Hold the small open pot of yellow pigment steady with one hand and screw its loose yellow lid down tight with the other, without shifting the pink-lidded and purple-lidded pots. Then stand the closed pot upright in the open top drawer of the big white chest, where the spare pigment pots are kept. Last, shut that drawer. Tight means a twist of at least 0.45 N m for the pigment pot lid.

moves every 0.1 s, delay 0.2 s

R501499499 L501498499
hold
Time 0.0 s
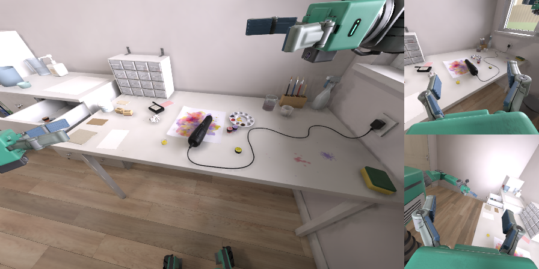C542 R522505313401507492491498600116e647503271 L418551314572507569567472432116e339549202

Le499495501
Le499491502
Le498488501
hold
Le498491501
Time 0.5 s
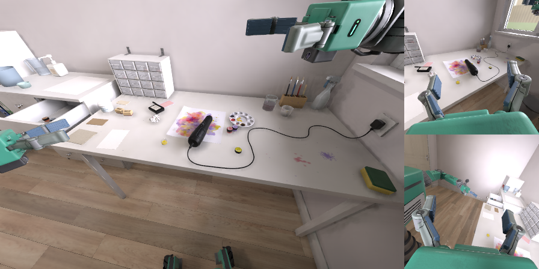C542 R522505313401507491491498600116e647503271 L418551314572507569567472432116e339548202

hold
Le499493503
hold
Re499499501 Le499492502
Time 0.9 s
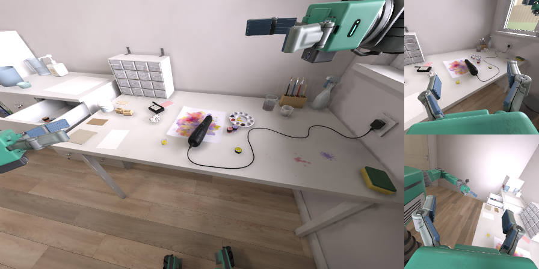C542 R522505313401507491491498600116e647503271 L418551314572507569567472432116e339544202

hold
Re499500501 Le500492502
hold
R498502501500501499460 L503501499500500500460
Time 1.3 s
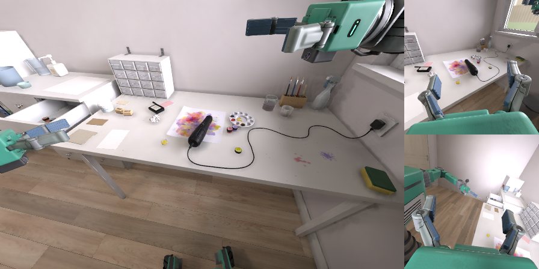C542 R522505313401507491491498600116e647503271 L418551314572507569567472432116e339542202

R491510507499503497460 L507503500501500501460
R482520514498506495460 L511507501502499501460
R476528521498508494500 L515509503503498501500
R474531522498508493463 L517511503503499501460
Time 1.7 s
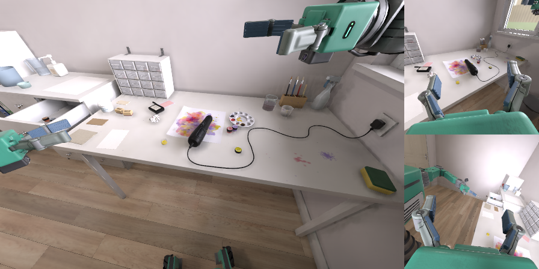C542 R520507314401509493493499600115e645501272 L419552314572507569568473432116e338540204

R479525518498507494500 L514509501502499502479
R485518513499506495500 L510506500
R488513510500505496500 L509505499501500501500
R489513509499504496500 L510504499502500501500
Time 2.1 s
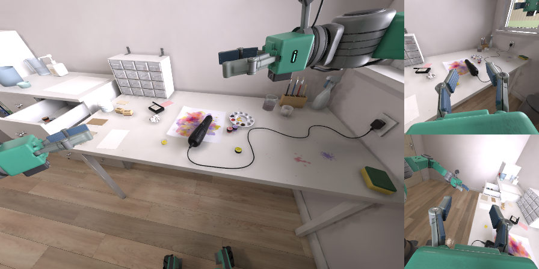C542 R510519323402518502503503600076e637497280 L425557315571506570569476432055e338542209

R488515511499505496500e486498514 L510505501502499501500e499493513
R483522515498506495500e481497521 L513508501502498501500e499483521
R477527519498508494500 L516512503503497502500e500475530
R473538523497509492500 L518522506503496503500e500478537
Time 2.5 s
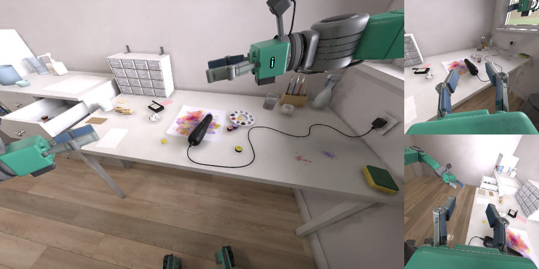C542 R505524327403524509510504599062e632494285 L429557315571506570569478431055e338541212

R472538525498509492500 L520520507503496503500
R472541524498509492500 L521516504503497503500
R473542523498510492500 L520513502503498502500
R474542522498510492500 L520514502503498502500
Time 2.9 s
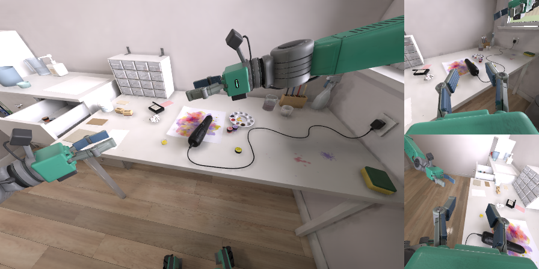C542 R494539337408534518521506598062e619495297 L436565317569505572572482433055e338534225

R475543522498509492500 L521514502503499502500
R475544522498509493500 L521514502503499502500
R475545522498509493500 L521513503503498502500
R476545521498509493500 L521513503503498502500
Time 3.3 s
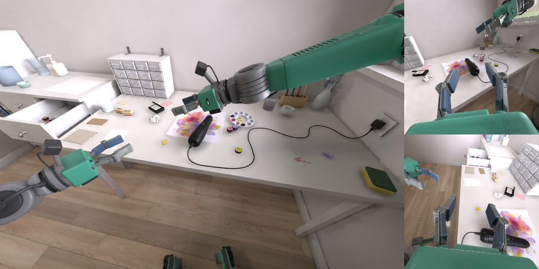C542 R482557346415545528534506594062e602498308 L444571318567503574574487434055e343528243

R477546521498508493500 L521513503503499502500
R477546520498508493500 L521514502502499502500
R477546520498508493500 L521514502503498502500
R477545520498508493500 L521514502503498502500
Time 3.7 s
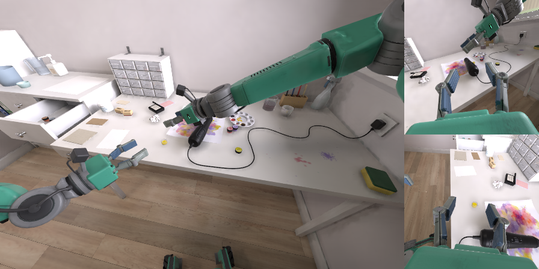C542 R472577356424554536545505589062e584505316 L452578320565502576576492435055e350528260

R478545520498508493500 L520514503503499502500
R479541518498508494500e444517498 L519512502502499502500
R482536515499507494500 L516510502502499502500
R486527512500505495500 L513507501502499502500
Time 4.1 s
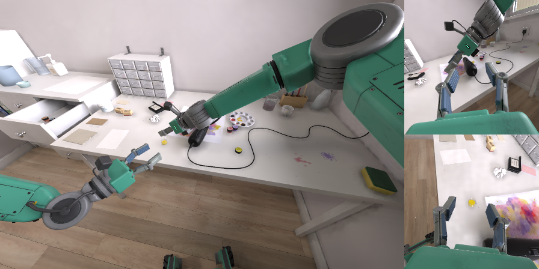C542 R463594363433562541554503584062e563513319 L459583321564501577577496436055e359533273

R491520509500504497500 L510505500
R496510505500503499500 L507503500501499501500
R500503501
L502499499500500500500
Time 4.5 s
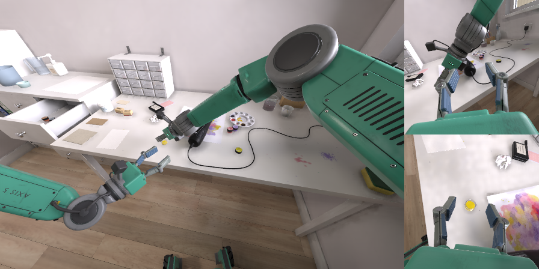C542 R455609370442568545561500579062e547519317 L466588322562500578578500438055e365537280

hold
hold
hold
L501498499
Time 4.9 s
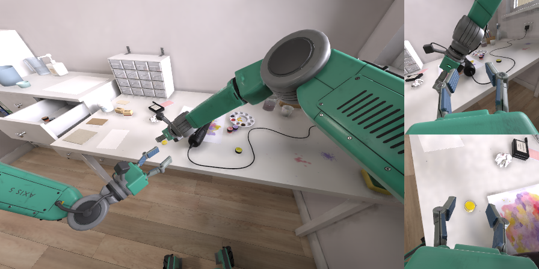C542 R455611370442568546562500578062e545520316 L466589322562500578578500438055e366538281

R502497498 L502497498
hold
hold
L501498499
hold
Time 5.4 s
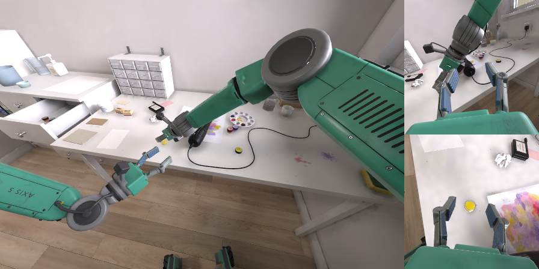C542 R455610370442568546562500578062e546519316 L467588322562500578578500438055e366537281

R501500499
R499505501
R497512503
R495518505500500499500
R494520506
R494517505500500500500
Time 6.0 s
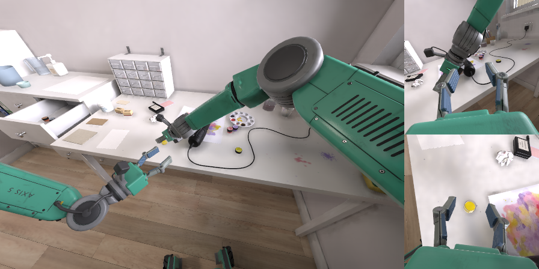C542 R454614371443568546562500578062e544522317 L466588322562500578578500438055e366537281

R497512503
R500505501
hold
hold
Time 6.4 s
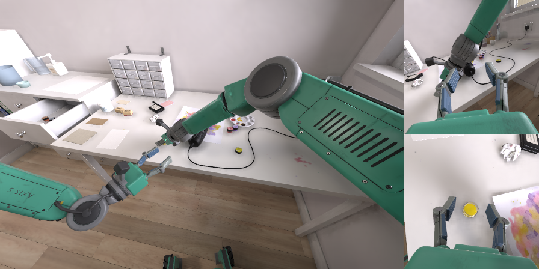C542 R451621374443569545562500578062e540529316 L466588322562500578578500438055e366537281

hold
R501498500500500500462
hold
hold
hold
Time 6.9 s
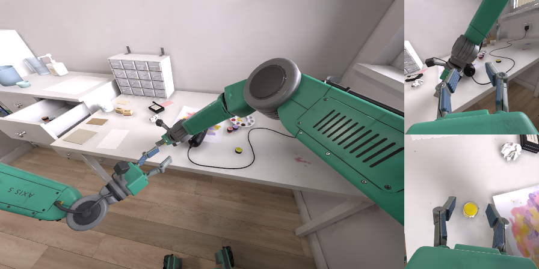C542 R451621374443569545562500578062e539530316 L467588322562500578578500438055e366537281

R502499498
hold
R502496498
R501487499
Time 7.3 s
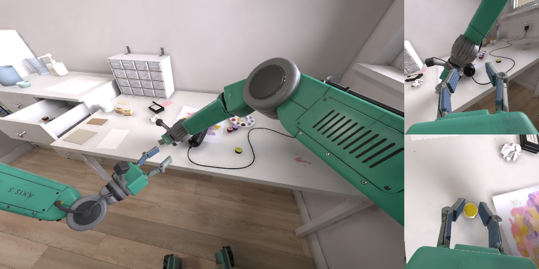C542 R451621374443569545562500578030e539530316 L467588322562500578578500438055e366537281

R502476498
R507467494
R514464490
R523468485
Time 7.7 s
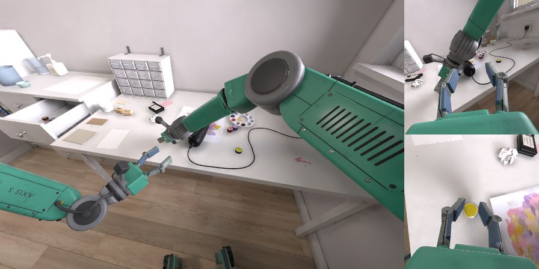C542 R451617374443568545562500578030e539525315 L467588322562500578578500438055e366537281

R529473480
R532477477
R533478476
R532479476
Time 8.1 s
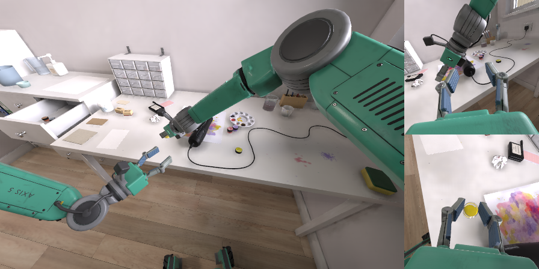C542 R459604368443568546562500578030e551513316 L467588322562500578578500438055e366537281

R532479477 L502499502
R532480477e531480494 L509499510
R532480477e529480492 L517500519
R529482480e526482491 L525502529
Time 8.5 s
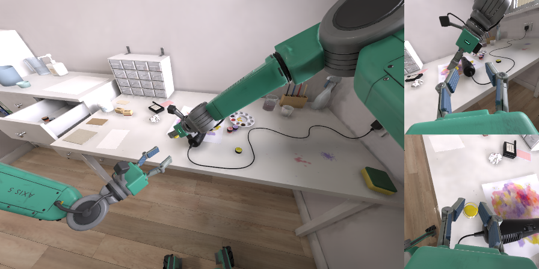C542 R472595359443568546562500578030e567504316 L467588322562500578578500438055e366537281

R524485483e521486492 L529503535
R518489487e515489493 L531502538
R513492491e510492495 L530502537
R507495495e504496498 L526502533
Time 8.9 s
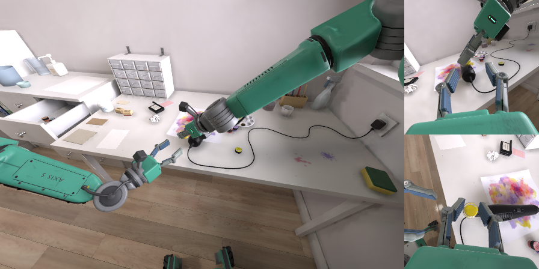C542 R483588351443568546562500578029e579497312 L475590334562500578578500438055e375538289

Re500499500 L522501527
L517500520
L512500514
L505499507
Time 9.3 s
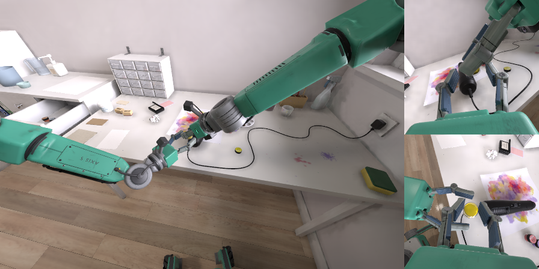C542 R486586348443569545562500578029e581495311 L486591348562500578578500438055e386539296

hold
hold
hold
hold
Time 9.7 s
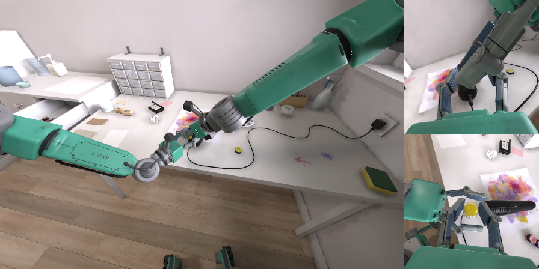C542 R486586348443569545562500578029e581495311 L489591352562500578578500438055e390539298

hold
hold
R500499499
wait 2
L501499499501500500460
L501499499501500500460
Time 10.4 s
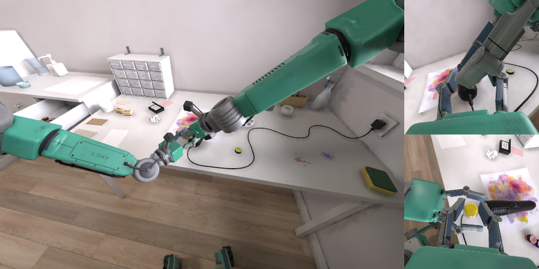C542 R486586348443569545562500578029e581495311 L489591352562500578578500438055e389539298

L501499499500500500460
L500498499
L500498499500500500462
hold
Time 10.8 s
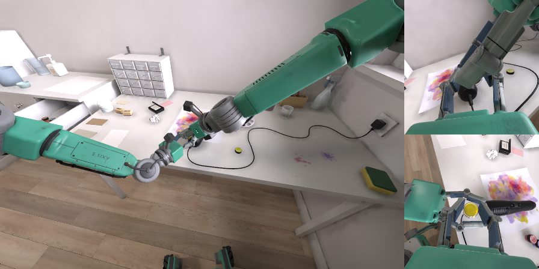C542 R486586348443569545562500578029e581495311 L489592352562500578578500438025e390540298

hold
R501499498 L500498499
hold
hold
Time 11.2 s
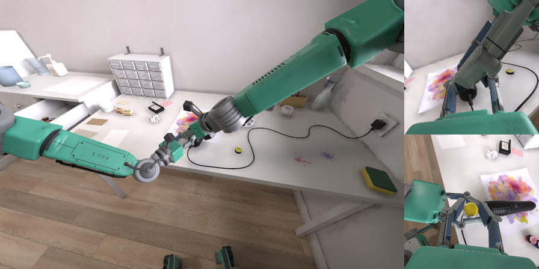C542 R486586348443568545562500578029e581495311 L489592352562500578578500438017e390540298

R501499499500500500522
hold
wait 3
R500498499
hold
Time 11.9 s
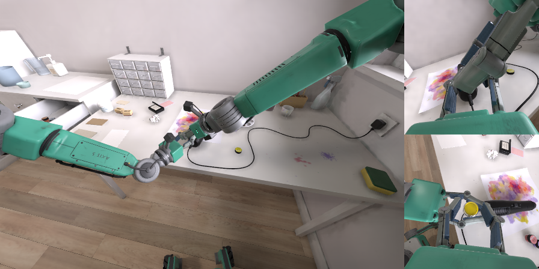C542 R486586348443568545562500578052e581495311 L489591352562500578578500438017e390540298

R501490499
R502477499500500499500
R508473500498497495500
R518481501494493489500
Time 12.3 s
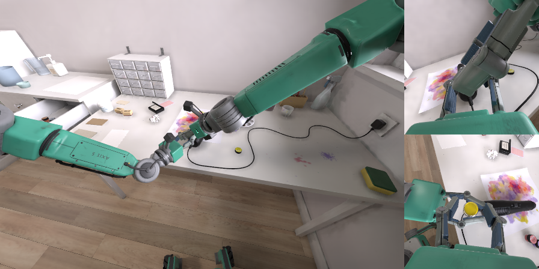C542 R486585348443568545562500578052e581494310 L489591352562500578578500438017e390540298

R525490504493492486500
R528495506493492484500
R529500506493492484500e423480459
R530501506492491483500e438497473
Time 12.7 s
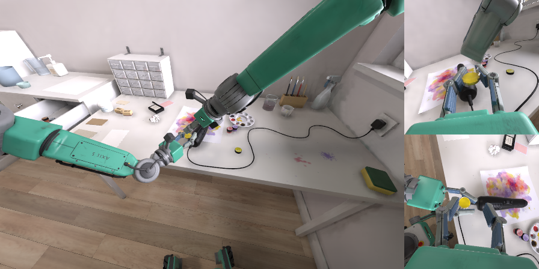C542 R492578349449578536556498583052e568474295 L489591352562500578578500438017e389540298

R532505505492491483500e457507489
R534508505492492483500e474511501
R537517506493492484500e494515516
R541528507494493486500e507520527
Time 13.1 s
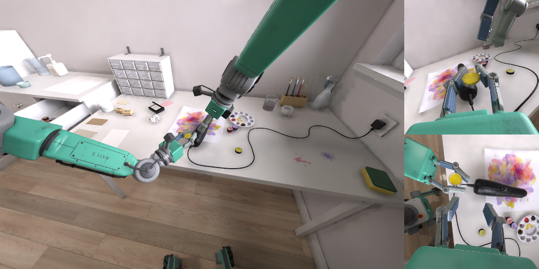C542 R505579352464591522544496590052e544469283 L489591352562500578578500438017e390540298

R543537508495494489500
R542540508495495490500
R541540507496495491500
R539540507496495491500
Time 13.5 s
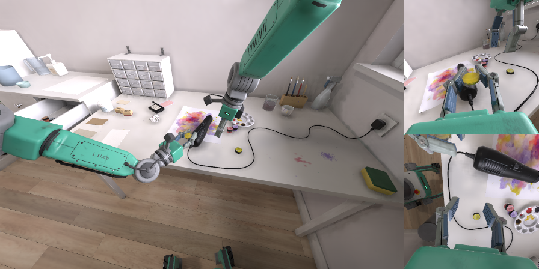C542 R521589355481598510534497594052e545475291 L489591352562500578578500438017e390540298

R537536506497496492500
R532532505497497493500
R526524504498497494500
R519518503499498495500
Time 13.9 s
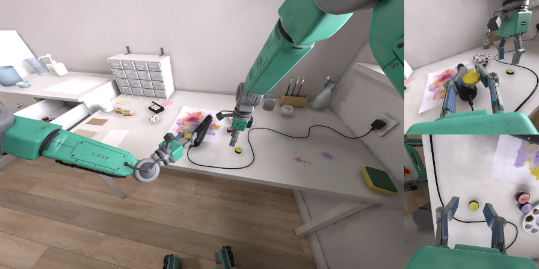C542 R537606358493600503527499596052e545487301 L489591352562500578578500438017e390539298

R512510502500498497500
hold
hold
hold
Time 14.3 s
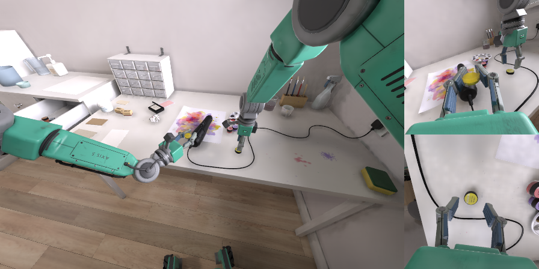C542 R545615360500600500523500597052e546494306 L489591352562500578578500438017e390539298

hold
hold
R500504498
R500509498
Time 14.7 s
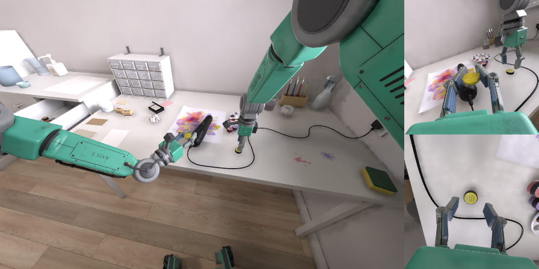C542 R545615360500600500523500597052e546494306 L489591352562500578578500438017e390539298

R499515498
R499518498
R499515497
R500510497
